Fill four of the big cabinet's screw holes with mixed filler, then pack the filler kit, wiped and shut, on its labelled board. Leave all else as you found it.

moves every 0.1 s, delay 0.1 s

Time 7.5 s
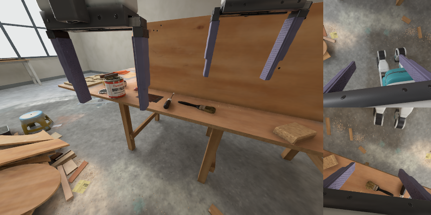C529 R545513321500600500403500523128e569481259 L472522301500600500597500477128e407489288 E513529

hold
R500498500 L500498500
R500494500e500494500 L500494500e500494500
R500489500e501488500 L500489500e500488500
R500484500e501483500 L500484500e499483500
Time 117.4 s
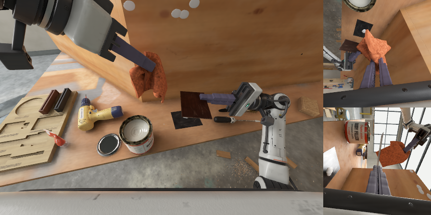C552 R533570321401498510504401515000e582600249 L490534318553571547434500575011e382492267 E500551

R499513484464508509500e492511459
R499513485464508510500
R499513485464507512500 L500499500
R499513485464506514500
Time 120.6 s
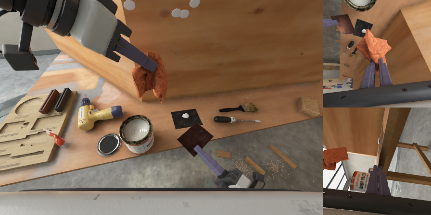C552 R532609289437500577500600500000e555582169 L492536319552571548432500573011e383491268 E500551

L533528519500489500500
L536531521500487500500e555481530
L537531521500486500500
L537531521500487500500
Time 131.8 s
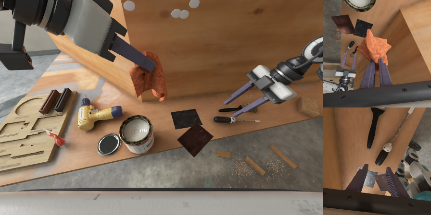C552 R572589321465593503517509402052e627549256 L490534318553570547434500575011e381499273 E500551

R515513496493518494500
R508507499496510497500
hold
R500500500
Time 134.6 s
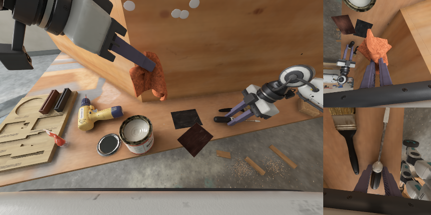C552 R578608320472596501494500400032e628552251 L490534318553570547434500575011e381499273 E500551

hold
hold
R500490500
R500479500500499500500
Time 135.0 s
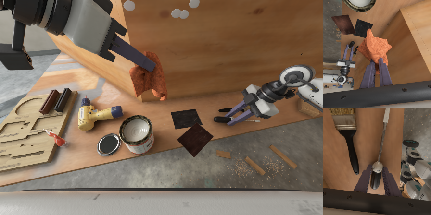C552 R578608320472596501494500400032e628551251 L490534318553570547434500575011e381499273 E500551

R497470499502493499500
R493466496503486499500
R489471493505476499500
R485479491508467499500
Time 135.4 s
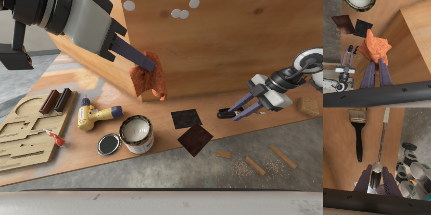C552 R576594319473596501510504401032e628549253 L490534318553570547434500575011e381499273 E500551

R483484490509462499500
R483485490509461499500
R483485490508462499500
R483484489508462499500e497493511
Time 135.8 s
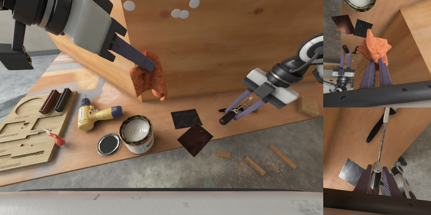C552 R568586314476597499568516429032e626549259 L490534318553570547434500575011e381499273 E500551

R483484489508461499500e498490510
R483484490508461499500e498488510
R483485490508462499500e497486511
R483485490508462499500e497484511
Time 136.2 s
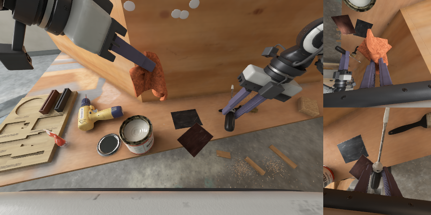C552 R561580309479598498595520475032e625545262 L490534318553570547434500575011e381499273 E500551

R484485490507461498500e496483513
R484485491507461497500e493482515 L501499500
R484485491506462497500e491480516 L508500500
R485485490505462496500e492477515 L518501500
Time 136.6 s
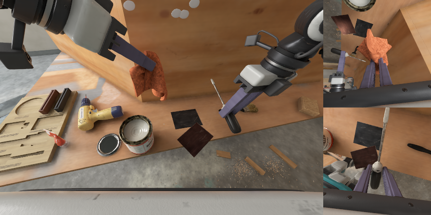C552 R554573305485599498592515536032e623538268 L491534318553570547434500575011e381499273 E500551

R486486491505463496500 L533500501
R487486492505465496500e490475512 L545499501
R491490494504474497500e495475505 L549501501
R494493496502484498500e496486504 L546502501
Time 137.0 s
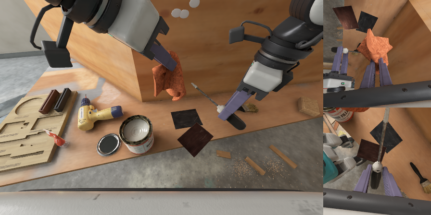C552 R547566301493600500558504582032e618525276 L509534319553571547434500575011e399491283 E500551

R497497498501492499500 L536507502
R499499500500497500500 L522513503
L508519503
L498522502e499507503
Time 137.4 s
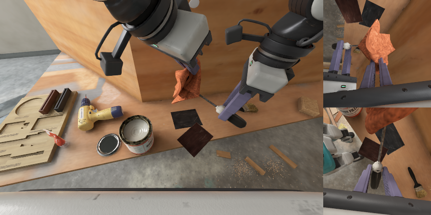C552 R546566301494600500551504586032e617524276 L520540320553570547434500575011e409490289 E500551

L495519502
L497512501
L500508495
L505505489
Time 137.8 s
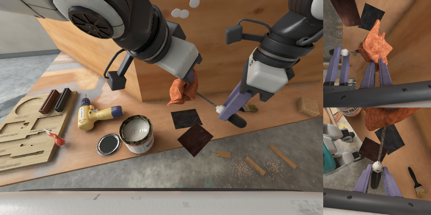C552 R547566301494600499551504586032e617524276 L519546320554570547434500575011e408492289 E500551

L512506486
R500499500501500501500 L518508488
L518507494
L514505500
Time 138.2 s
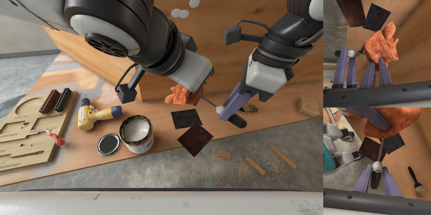C552 R547566301495600499551503586032e617524277 L524548315553570547434500575011e413490291 E500551

L506502507
L497499512
L488495514
L482494512
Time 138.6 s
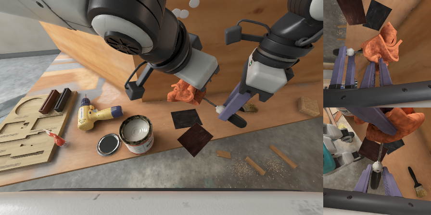C552 R547566301494600500552503586032e617524277 L526548318554570547434501575011e416491292 E500551

L482494507
L485496501
L494499494
L504503488e506493498
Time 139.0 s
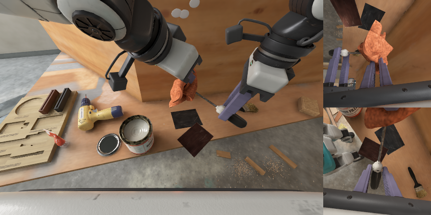C552 R547566301494600500551503586032e617524276 L519546320554570547434501575011e408493290 E500551

L512506487e515492501
L517507488e520496505
L518507494
L515505500
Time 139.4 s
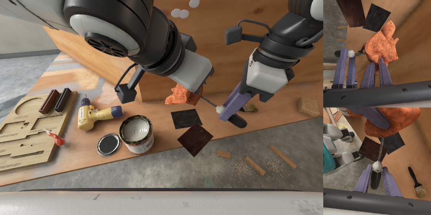C552 R547566301494600499551503586032e617524276 L524548315553570547434500575011e413490290 E500551

L506502506
L497498511
L487495514
L482494512
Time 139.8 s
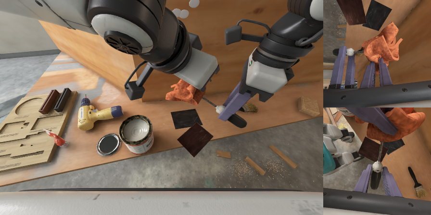C552 R547566301494600500551503586032e617524277 L525548318554570547434501575011e416491292 E500551

L482495506
L486495501
L495491498
L502486497
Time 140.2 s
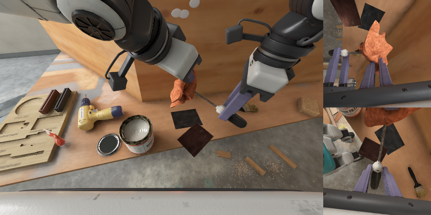C552 R547566301494600500551503586032e617524276 L519546321554570547434501575011e408492290 E500551

R500500500 L503479497
L498476496
L483481496e484495488
L468489497
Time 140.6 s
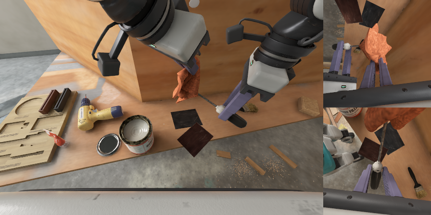C552 R546566301493600500551503586032e617524276 L518537319553570547434500575011e407489287 E500551

L458495497
L454498498
L454499498
L458499497e465516473
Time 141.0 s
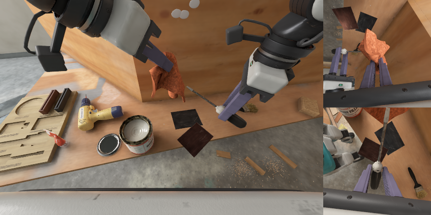C552 R547566301493600500551503586032e617524276 L499534318554570547434501575011e391494279 E500551

L469500498e476511478
L480500499e486509487
L491500499e494505495
hold
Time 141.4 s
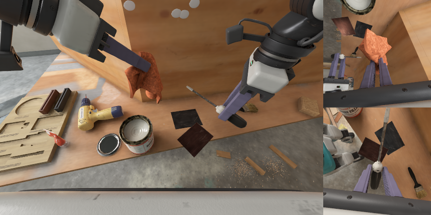C552 R546566301494600500551503586032e617524276 L487534318554570547434500575011e379500270 E500551

hold
hold
hold
hold
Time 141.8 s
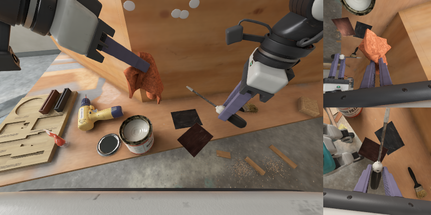C552 R546566301494600500551503586032e617524276 L486534317553570547434500575011e378500270 E500551

L500500500
hold
hold
hold
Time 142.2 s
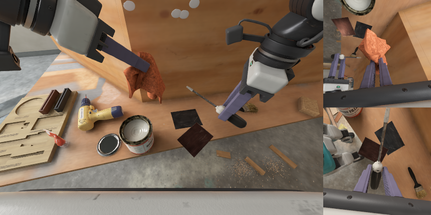C552 R546566301494600500551503586032e617524276 L486534317553570547434500575011e378500270 E500551

hold
hold
R498501498497499502500
R496502496492497505500
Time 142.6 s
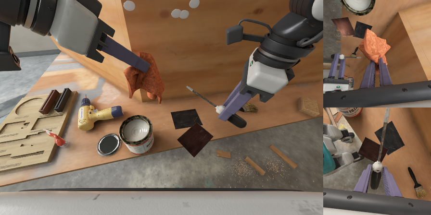C552 R546566301493600499551504586032e617524276 L486534317553570547434500575011e378500270 E500551

R493503495486495509500
R490504492482494512500
R489504491480494514500
R489504491480493516500
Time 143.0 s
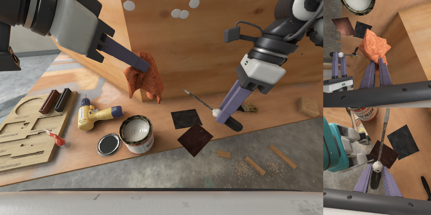C552 R543568298479595476541531586032e617528277 L486534317553570547434500575011e378500270 E500551

R489503491481494517500
R489502491482495518500
R489502492483495519500
R489502493483496520500
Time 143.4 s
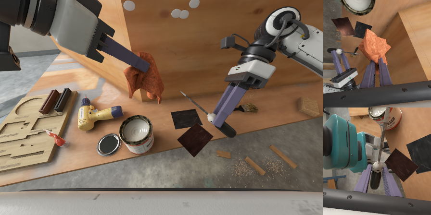C552 R538569294459574447520564574032e616536277 L486534317553570547434500575011e378500270 E500551

R489501493484497521500
R489501494485498522500
R489500494486500522500
R490500495487501523500
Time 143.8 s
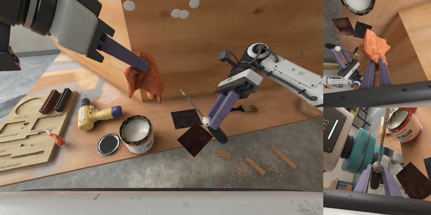C552 R533569291441542431492582557032e615547276 L486534317553570547434500575011e378500270 E500551

R490500496487502524500
R490500496487503524500 L501501500
R490501497489505523500e497523490 L509503500
R491501498490506521500 L519507499
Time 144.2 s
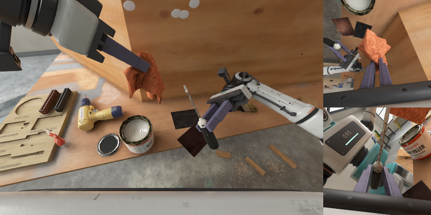C552 R528569289430504429463583541032e613559273 L487534318554570547434500575011e378500270 E500551

R494500498492505516500 L533511498
R496500499494503511500 L543515498
L544516501e541484526
L540515504e538488522
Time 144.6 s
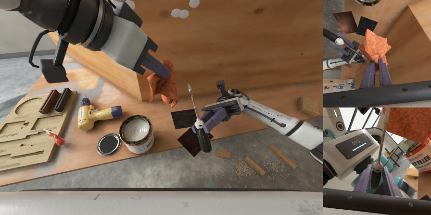C552 R526570289427480435448577535032e612566269 L502540317553571547434500575011e389495279 E500551

R500499499500500500500 L533512507e533496520
L527511510
L519508510
L512505506
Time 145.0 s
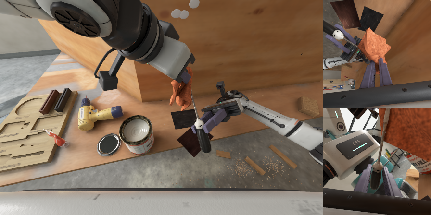C552 R526570289427480435447577535032e611567269 L516546320553571547434500575011e404493288 E500551

L509502497
L508501489
L507506482
L506512480
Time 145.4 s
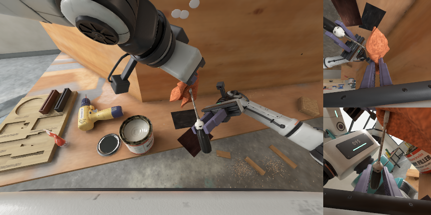C552 R526570288427480435448578535032e612567269 L520546319553570548433500575011e409492290 E500551

L502515483
R500499501 L498515490
L495510500
L492504510
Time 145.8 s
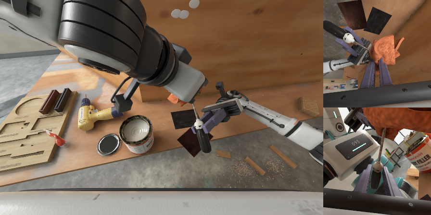C552 R526570289427480435449579534032e611567269 L521551313554569547434500575011e411492291 E500551

L491498517
L491493521
L494490517
L498490510e502493496
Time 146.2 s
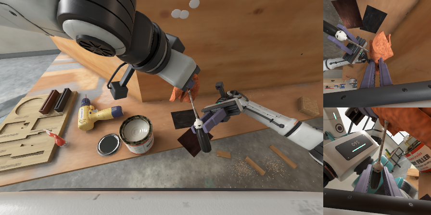C552 R526570289427480435449579533032e611567269 L519549320555570546434501575011e408494291 E500551

L503494499e506491496
L506498490e508494499
R500500500500500500500 L507504484
L506510481
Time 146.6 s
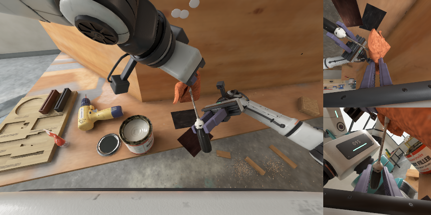C552 R526570289427480435447577536032e611567269 L520547318553570547434500575011e409491290 E500551

L502513485
L498513492
L495509502
L493504511
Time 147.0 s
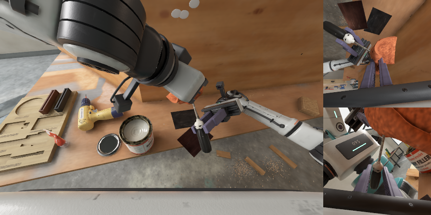C552 R526570289427480435448578535032e611567269 L521551313554570547434500575011e411491291 E500551

L492497517
L492492521
R501498498 L495490517
L499489510
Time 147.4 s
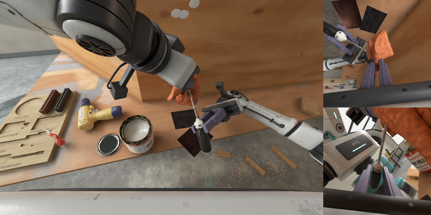C552 R526570289427480435448578534032e611567269 L519549320554570546434501575011e408493290 E500551

L503492500
L507498491
L507505484
L505510482
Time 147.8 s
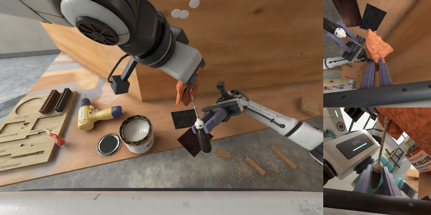C552 R526570289427480435447577536032e612567269 L520547318553570547434500575011e409492290 E500551

L502512486
L499512489e503499500
L494507490
L488501490
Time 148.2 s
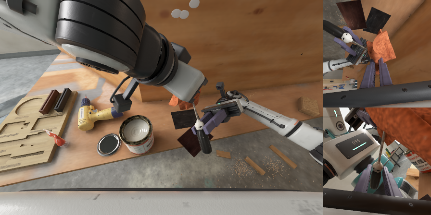C552 R526570288427481434448578535032e611567269 L521551313554569548434500575011e411491290 E500551

L477495488
L467488490
L460484496
L456483503499500501500
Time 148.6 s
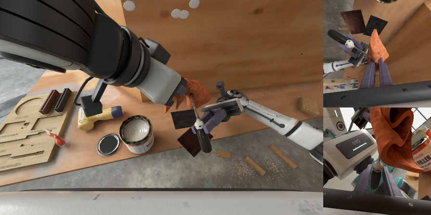C552 R526570288427481434447577536032e611567269 L509547309554570547434500575011e401491285 E500551

L455482508
L455482510
L455482510e465518467
L458483509
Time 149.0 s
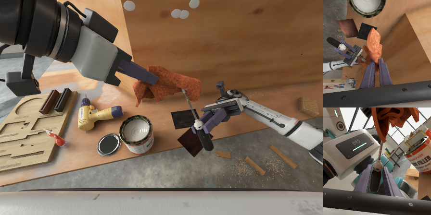C552 R526570288427481434447577536032e611567269 L489539313554570547434501575011e381499272 E500551

L468488507
L480493505500500501500
L491496503
hold
